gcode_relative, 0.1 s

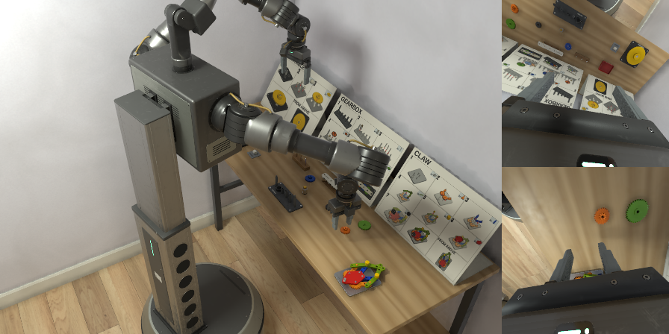R 364 -444 99, -1 0 -100, 96 -30 -1, 47. L 538 -13 460, 0 0 -100, 0 100 0, 110. Base. Camera -715 -1220 1449, 50 59 -64, 75 -66 -2

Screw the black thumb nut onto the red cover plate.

T1 G91 G1 X16.6 Y22.6 Z0.1
